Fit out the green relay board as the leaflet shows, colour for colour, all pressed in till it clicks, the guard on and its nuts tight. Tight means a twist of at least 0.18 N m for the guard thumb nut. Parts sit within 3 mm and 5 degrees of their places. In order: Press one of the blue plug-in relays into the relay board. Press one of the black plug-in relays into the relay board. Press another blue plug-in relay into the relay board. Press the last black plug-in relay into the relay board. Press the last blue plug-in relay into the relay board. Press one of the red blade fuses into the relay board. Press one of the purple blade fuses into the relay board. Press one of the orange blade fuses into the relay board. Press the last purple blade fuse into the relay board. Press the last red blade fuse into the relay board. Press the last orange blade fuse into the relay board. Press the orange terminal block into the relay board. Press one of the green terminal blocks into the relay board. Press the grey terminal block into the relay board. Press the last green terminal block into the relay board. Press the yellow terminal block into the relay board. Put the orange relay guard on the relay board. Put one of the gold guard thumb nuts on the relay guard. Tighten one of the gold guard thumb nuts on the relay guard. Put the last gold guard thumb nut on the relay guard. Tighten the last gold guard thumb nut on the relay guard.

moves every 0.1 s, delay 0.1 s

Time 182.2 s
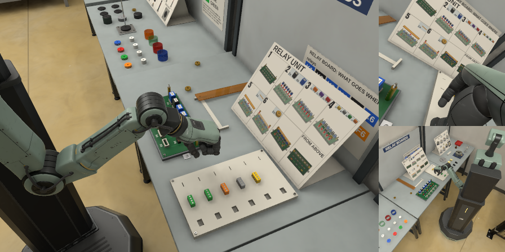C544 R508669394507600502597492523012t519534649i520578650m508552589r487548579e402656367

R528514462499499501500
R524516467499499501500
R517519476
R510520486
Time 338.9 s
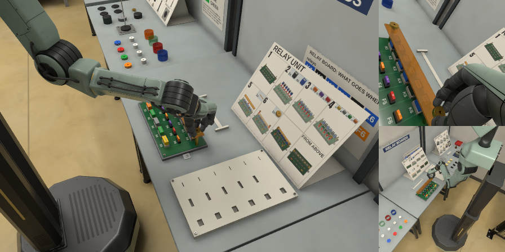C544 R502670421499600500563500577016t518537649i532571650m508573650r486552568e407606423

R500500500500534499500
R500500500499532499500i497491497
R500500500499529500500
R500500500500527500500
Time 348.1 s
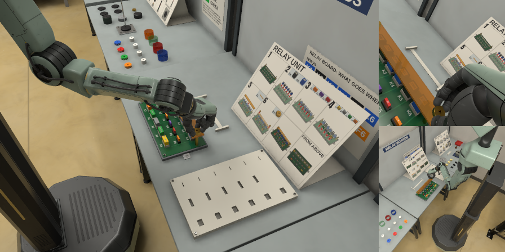C544 R502670421499600501576500565016t519538648i531573650m508574650r486549571e402608425

R499500500499531499500
R500500501499529500500
R500500501499527500500r500502499
R500500500499526499500
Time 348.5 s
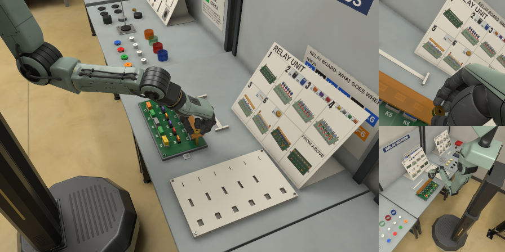C544 R502670421499600500598500522016t520538648i531573650m508574650r486550568e391611430

R500500500499526499500
R500500501499525500500
R500500501500525500500
R500500500500525500500
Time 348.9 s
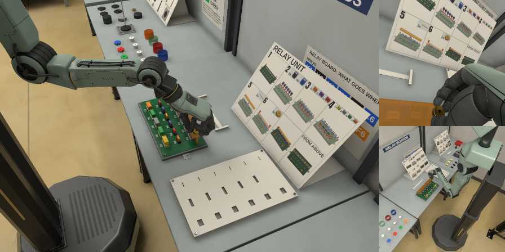C544 R502670421500600500598500482016t520538648i531573650m508574650r486552568e386612433

R500500500499525500500
R500500501499526500500
R500500501500528500500
R500500501500529501500
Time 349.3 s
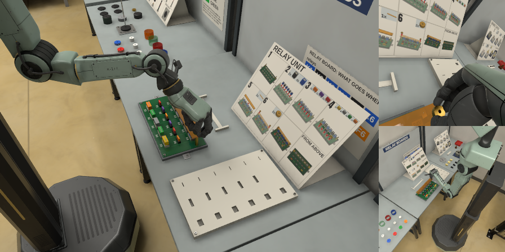C544 R502670421501600500584499446016t520538648i531573650m508573650r486552568e388612435

R500500501500531501500
R500500501500534501500
R500500500500536501500
R500500500500536501500
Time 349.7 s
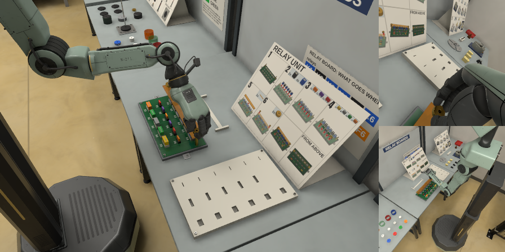C544 R502670422501600500549500413016t520538648i531573650m508574650r486552568e398610438

R501500501500537501500
R501500500500537501500
R501500500500537501500
R501500500501537501500
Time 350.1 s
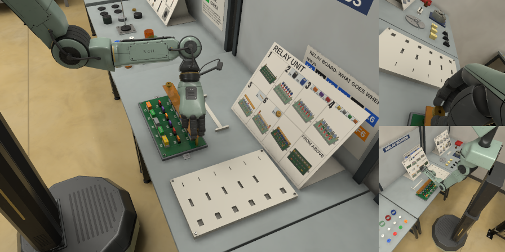C544 R502670422501600500501500400016t520538648i531573650m508573650r486552568e415603441

R501500500501536501500
R501500500501535501500
R500500500501533501500
R500500500501529501500
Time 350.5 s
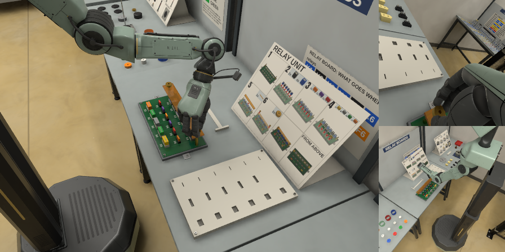C544 R503670422501600499442500418016t520538648i531573650m508573650r486552568e433592441

R500500499501527501500
R500499500501518501500
hold
R500500500502501500500
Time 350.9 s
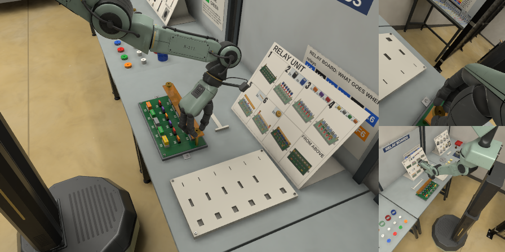C544 R503670421500600498417499444016t520538648i531573650m508573650r486552568e447580439

hold
hold
R500500500500499500500t502512497i498494498m500495498
R500500500500498500500t501505499i499497499m500498499
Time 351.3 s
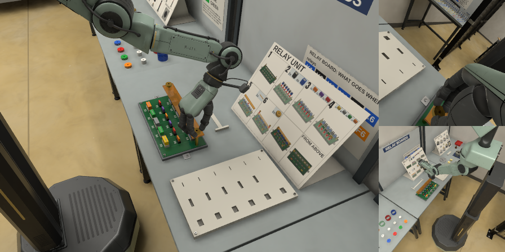C544 R503670422500600500416500446016t520538648i531573650m508573650r486552568e447579438

R500499500500496500500t500499500i501500500m500501500
R500498500500492500500i501500500
R500498500500483500500t500499500i500501500m500501500
R500499500500475500500
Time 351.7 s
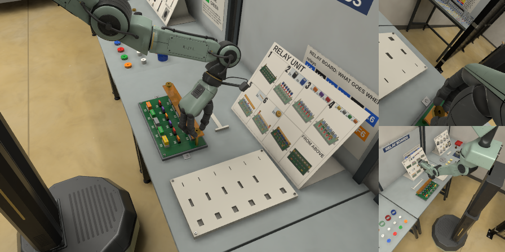C544 R503670421500600500420500440020t520536648i532574650m508575650r486552568e444582439

R499500500500470500500t500498500i499502500m500502500
R499501501500466500500t500496500i500503500m500503500
R499501501499464499500
R499501500499463499500t500498500i500504500m500503500r500498504
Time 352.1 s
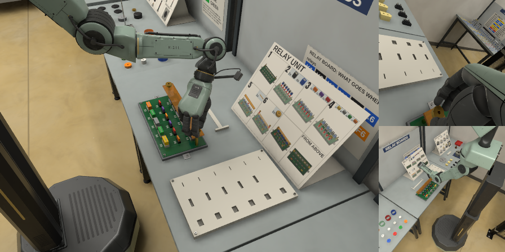C544 R503670422500600501453500411024t520534648i531576650m508577650r486552568e430595441

R499501500500463500500t500501500r500499506
R499501500500463499500t499501500r500499506
R499501500500463499500r500499506
R499500500500464499500r500498505
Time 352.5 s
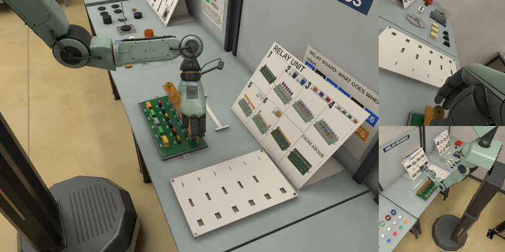C544 R502670422499600500509500400028t520533648i531580650m508580650r486551573e411605440

R500500500500464499500i500499500r500498505
R500501499500464499500
R500501499500466499500
R499501500500469499500
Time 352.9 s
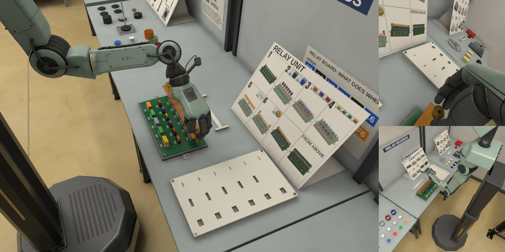C544 R502670422499600500555500416028t519533648i531580650m508580650r486548579e395610437

R499501500501471499500
R500500500501472499500
R501500499501474499500
R500501499500475499500
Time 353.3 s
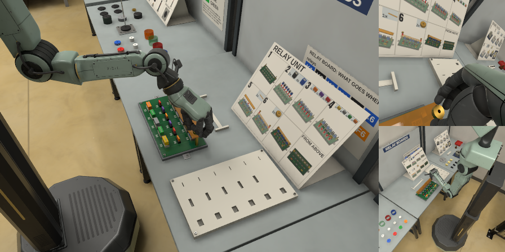C544 R502670422500600499590500456028t519533648i531579650m508580650r486548580e387612434

R500501500500475500500
R500500500501475500500
R500500499501475500500
R500500499501474500500
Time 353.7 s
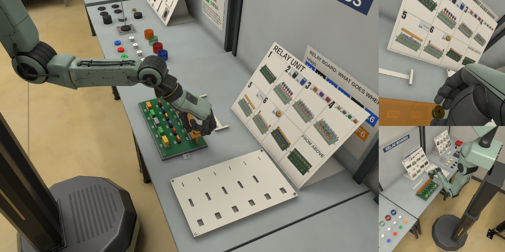C544 R502670422500600499599500488028t519533648i531579650m508580650r486548580e387612433

R500500499501473500500
R500500499500472500500
R500500500500471500500
R501500500501469501500
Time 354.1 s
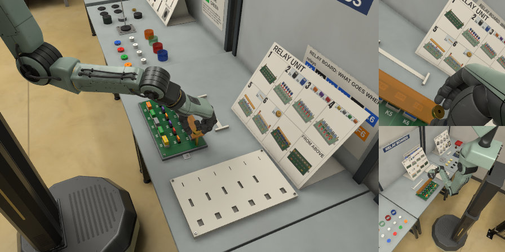C544 R502670421500600499594500534028t519533648i531579650m508580650r486548580e392611429

R501500499501466501500
R501500499500464501500
R500500500500463501500
R500500500500463501500
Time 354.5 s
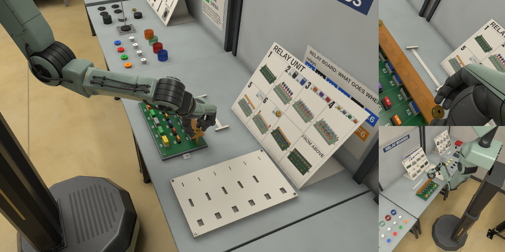C544 R502670421501600500570500571028t519533648i531579650m508580650r486548580e405607423

R500500500500464501500
R500499500500464501500
R500499500500463501500
R501500500500464502500
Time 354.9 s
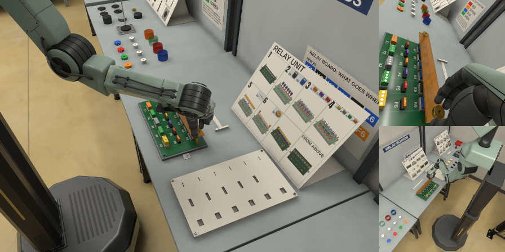C544 R502670421501600500514500599028t519533648i531579650m508580650r486548580e422598418

R500500500500467502500
R500499500499469501500
R500498501499478501500
hold
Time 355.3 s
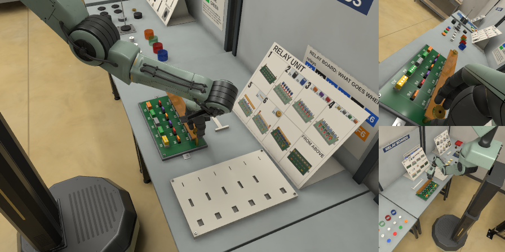C544 R502670421501600501468500595028t519533648i531579650m508580650r486548580e440584416

R499499500
R498500499500500500500
hold
Ri500498500m500499500
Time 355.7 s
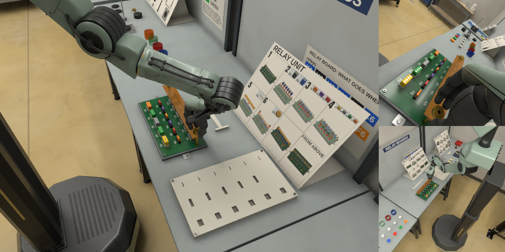C544 R502670421500600500456500590028t519533648i531579650m508580650r486548580e443581416

R501501501t500503500i500495500m500496500
R501502501500501500500t500504500i500494500m500495500
R500501500500502500500t500504500i500494500m500495500
R500500499500503500500t500504500i500493500m500495500
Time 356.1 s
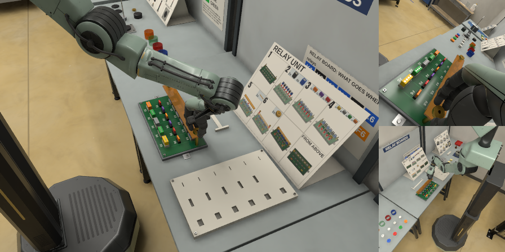C544 R503670421500600500456500590022t519535648i531575650m508577650r486548580e444581416

R500500499500509500500t501500500i499497499m500499500
R500501500500520500500t501506498i499496498m500497498r500500499
R500501500500527500500t502511497i498494497m499494497r500500496
R500500499500532500500t502515496i498492498m499493497
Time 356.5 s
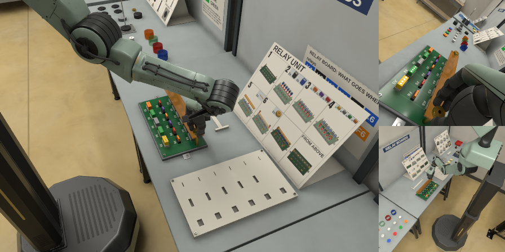C544 R502670421500600500471500596019t519536649i531573650m508575650r486548579e438586416

R499500499500536499500i498492497r500500496
R499500500500537499500i499491497m500493497r500500497
R499500500500537499500r500500497
R500500500500537499500r500501497
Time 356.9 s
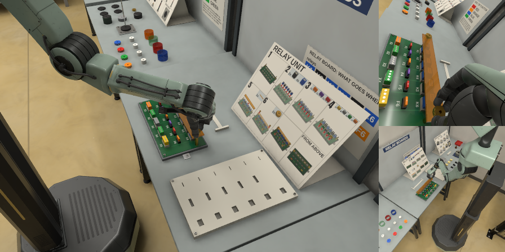C544 R502670421500600500523500597017t519538648i531573650m508574650r486548575e420599418

R499500500500538500500r500501497
R499500500500537500500
R499500500500536499500r500501497
R499500500499534499500
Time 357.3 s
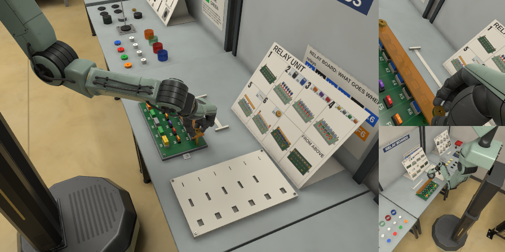C544 R502670421499600500572501569017t519538648i532573650m508574649r486549571e403607424

R499500500499532499500
R499500500500530499500r500501498
R500500500500528499500
R500500500499527500500
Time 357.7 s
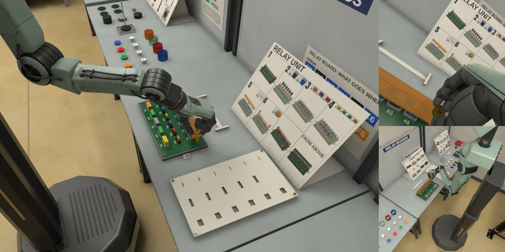C544 R502671421500600501596500526016t519538648i532573650m508574649r486550568e391611430

R499500500499526500500
R500500500499525499500
R500500500499525500500
R499500500500525500500
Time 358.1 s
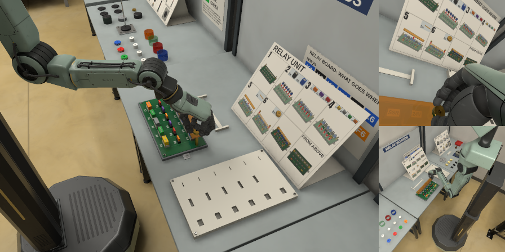C544 R502671421500600500599500486016t519538648i532573650m508574649r486551567e386612433

R500500500500526500500
R500500500500526500500
R500500501500527500500
R500500501500528500500
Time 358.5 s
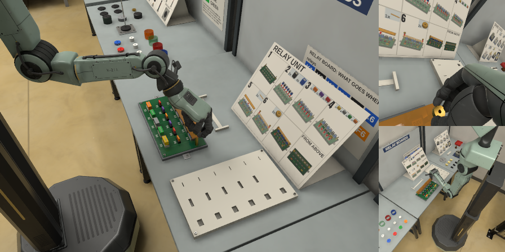C544 R502671421500600500586500449016t519538648i532573650m508574649r486551567e388612435

R500500500500530500500
R500500500500533501500
R500500500500535501500
R500500501500536501500
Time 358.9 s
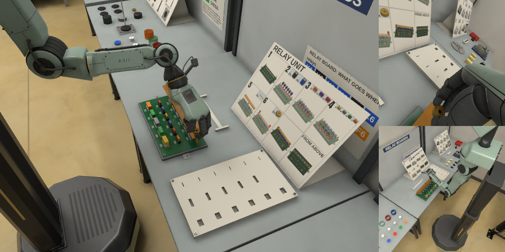C544 R502671421501600501553500415016t520538648i532573650m508574649r486551567e396610437

R501500500500536501500
R501500500500537501500
R500499500500537501500
R501500500500537501500
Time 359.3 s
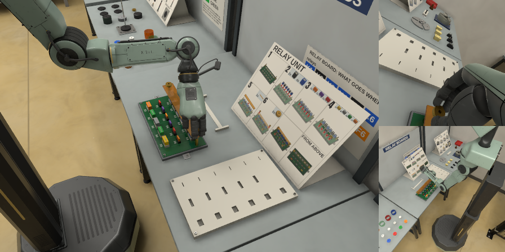C544 R502671422501600500499500400016t519537648i532572650m508573649r486551567e413604441

R501500500500536501500
R500499500500535500500
R500500500501534500500
R501500500501531501500
